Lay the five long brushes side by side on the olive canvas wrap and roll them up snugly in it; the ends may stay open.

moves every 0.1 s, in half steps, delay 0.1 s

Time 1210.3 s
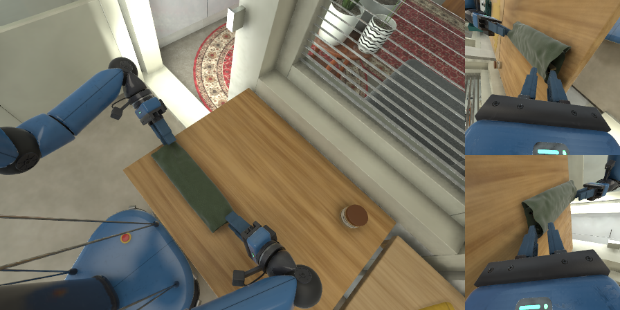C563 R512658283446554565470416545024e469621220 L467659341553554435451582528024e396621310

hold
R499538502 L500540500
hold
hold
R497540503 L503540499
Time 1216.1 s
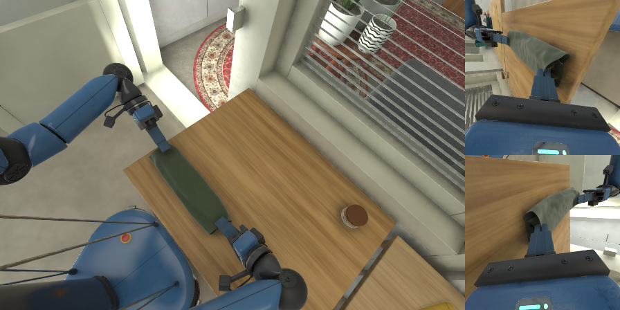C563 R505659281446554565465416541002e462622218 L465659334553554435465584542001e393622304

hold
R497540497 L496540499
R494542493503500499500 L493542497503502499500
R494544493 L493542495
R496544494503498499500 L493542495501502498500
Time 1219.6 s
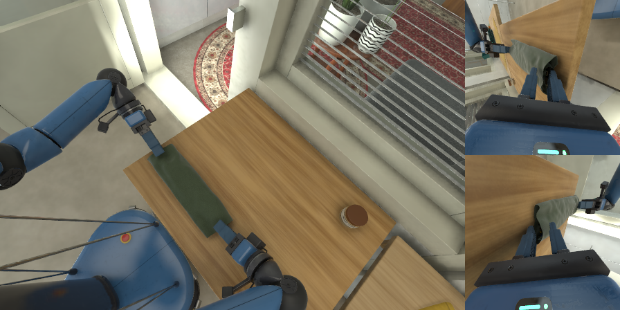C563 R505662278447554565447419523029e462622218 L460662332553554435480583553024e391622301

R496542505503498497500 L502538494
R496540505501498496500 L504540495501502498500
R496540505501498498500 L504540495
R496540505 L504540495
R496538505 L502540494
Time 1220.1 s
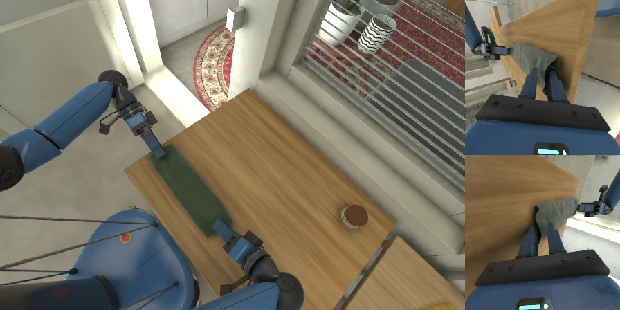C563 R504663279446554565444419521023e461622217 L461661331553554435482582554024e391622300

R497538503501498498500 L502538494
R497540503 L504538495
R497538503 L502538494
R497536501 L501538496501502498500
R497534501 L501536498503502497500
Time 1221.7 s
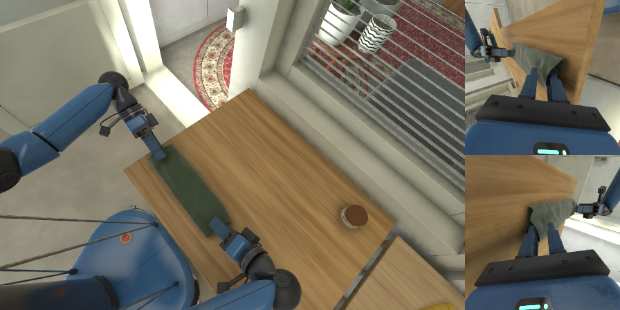C563 R502661281446554565443420520023e460622217 L462661329553554435485582556024e390622299

R496540505 L501540498
R497540503
L501540498
hold
hold
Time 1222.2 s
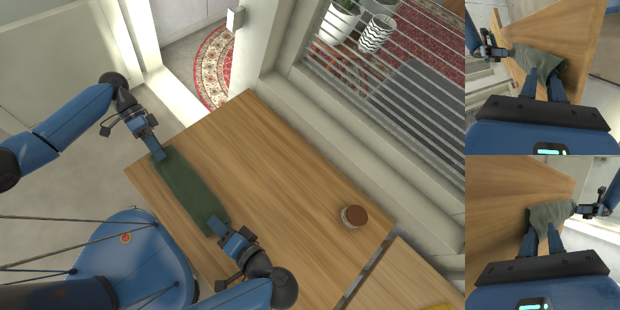C563 R501661281446554565444420520023e459622217 L463661328553554435485582556024e390622299

hold
R500538500500500500494 L500540500500500500494
R503540499 L502542501
R503542499500500500493 L501542503500500500488
R503544499500500500494 L501542503
R503544499 L500544504500500500495
R503544499500500500496 L499544504
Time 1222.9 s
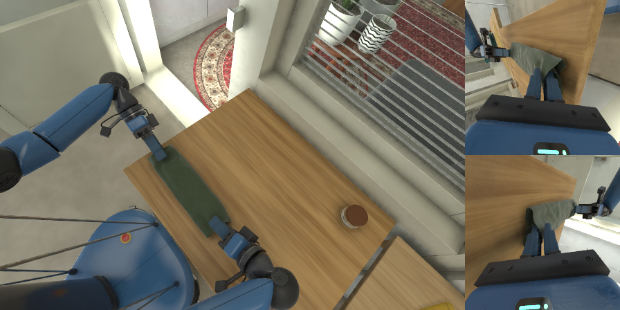C563 R501661281446554565444420520012e459622217 L463661329553554435485582556012e390622299

R503544499 L499544504500500500495
R504542500500500500497 L499544504
R504542500 L499544504
R503542499
L499540502
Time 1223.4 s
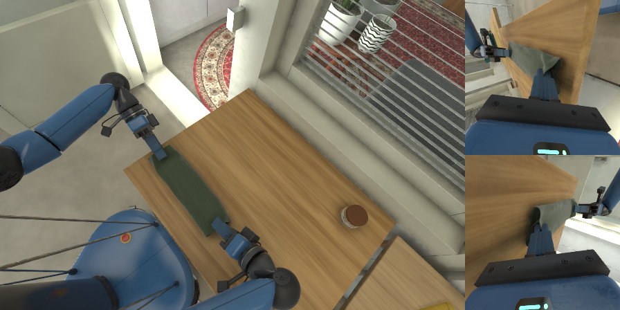C563 R502662281446554565444420520002e460622217 L463662330553554435485582556002e391622300

R501540498500500500497
hold
hold
R500538500500500500504
hold
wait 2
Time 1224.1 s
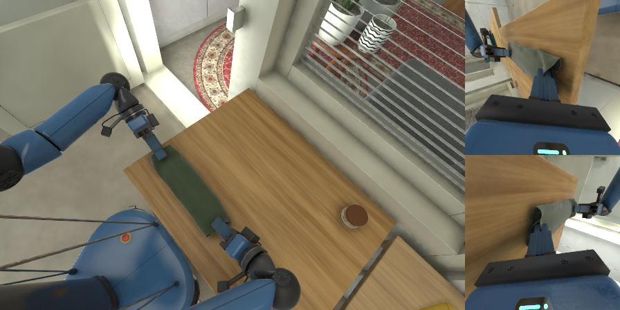C563 R502662281446553565444420520002e460622217 L463662330553554435485582556002e391622300

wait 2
R501538498497504503500 L499536502499498502500
R501534498493506506500 L499532502496496505500
R501532498493508508500 L500532500495494507500
R501532498492508510500 L499532502494494509500
R501534498492506510500 L497532501493494508500
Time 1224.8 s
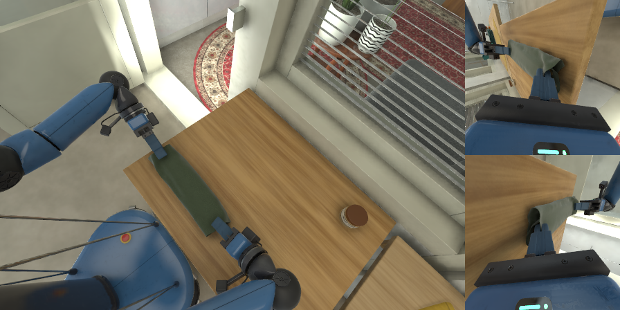C563 R502661281447554565449418526002e460622217 L463661330553554435480583553002e391622300

R500534500493506508500 L499532502493494506500
R500532500494506509500 L499532502495496507500
R501532498494506509500 L499532502495496507500
R503532499493506506500 L499532502495494507500
R503532499493506506500 L497532501496494505500
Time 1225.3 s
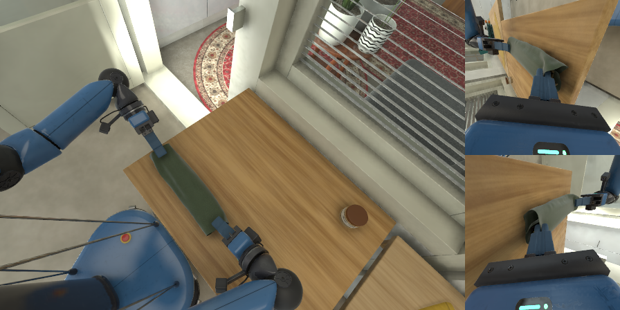C563 R502659281446553565457416534002e460622217 L463659330553554435472584547002e391622300

R500532500495506507500 L497532501496496505500
R500532500495506507500 L499532502495496507500
R501534498496504505500 L501532503496496505500
R501534498497504503500 L499532502
R503534499497504503500 L499534502499498502500
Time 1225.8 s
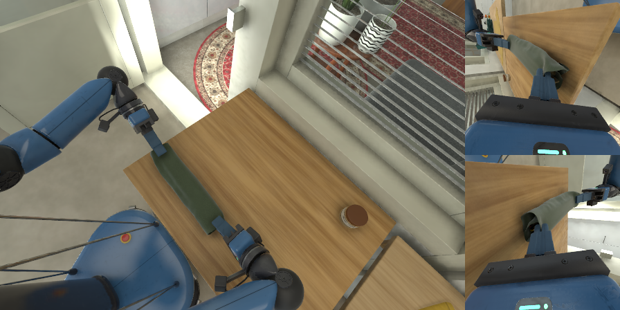C563 R502658281446554565464416540002e460622217 L463657330553554435466584542002e391622300

R500534500 L499534502
hold
hold
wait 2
R501538498499502502500 L498538499497498501500
R501536498497502503500 L498536499497496503500
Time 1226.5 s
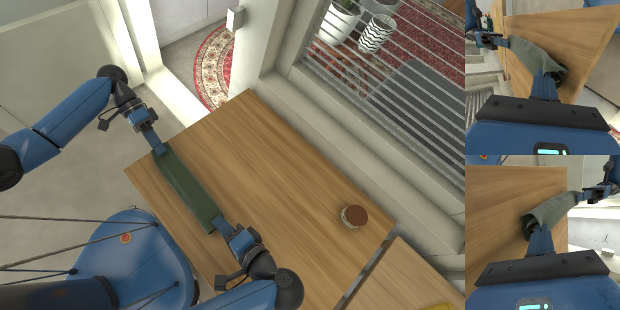C563 R502657281447554565465416541002e459622217 L463657331553555435465584542002e391622300

R501536498497502503500 L498536499497496503500
R499534497497504503500 L498534499497498503500
R499532497499504504500 L498534499497498503500
R500532496498502506500 L496532500499496504500
R498530495497502503500 L494532498499496504500
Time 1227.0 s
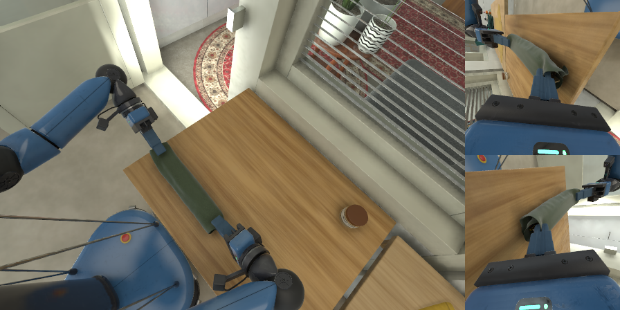C563 R502656281447554566469416544002e459622217 L462656330553554435462584538002e390622299

R496530494497504503500 L495532496497498503500
R494532493497504503500 L493532495497498503500
R492534493497502503500 L491532494497496503500
R492536493497502503500 L490534494496496505500
R491536490497504503500 L490536494496496505500
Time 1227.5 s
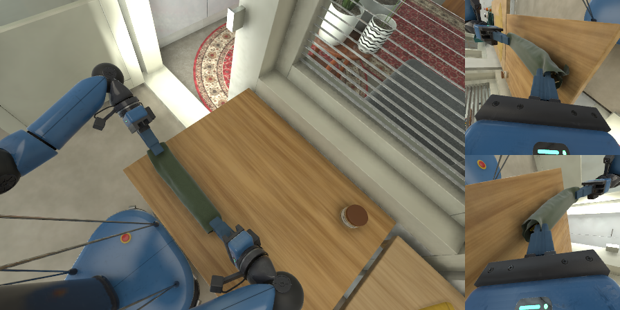C563 R500654280447554565474416547002e457622216 L461654329553554435458584535002e389622298

R491536490497504503500 L490538494
R492538493497502503500 L490538494499498504500
R494540493499502504500 L492540493498496506500
R494540493499504504500 L494540493497496503500
R496540494496504505500 L493540495497498503500
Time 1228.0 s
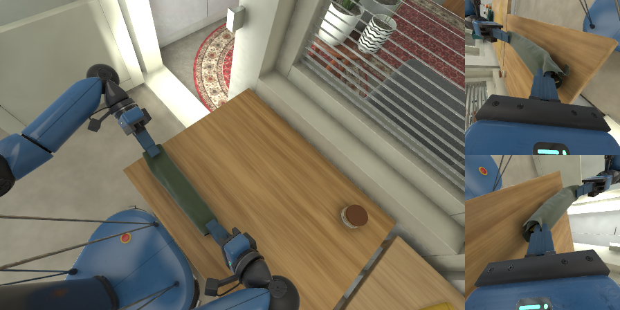C563 R498653278447554565478416550002e454622215 L459653327553555435454583532002e388622295

R498540495 L494540498497498503500
R500540496497502503500 L498540499497496503500
R499540497497504503500 L498540499497496503500
R499538497 L498538499499498504500
R501538498
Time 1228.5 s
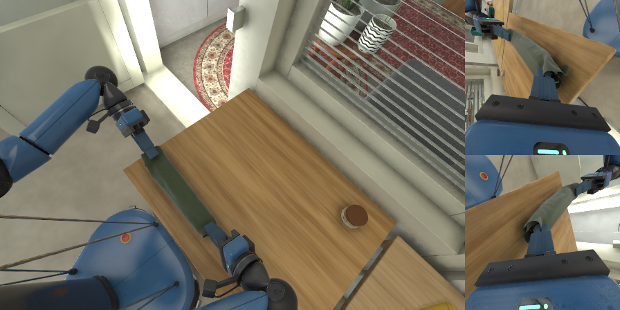C563 R497653277447554565482417553002e453622215 L458654326553554435451582528002e387622294

hold
R503538499500500500500 L499540502
hold
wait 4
R500542500
R500544500 L497542501
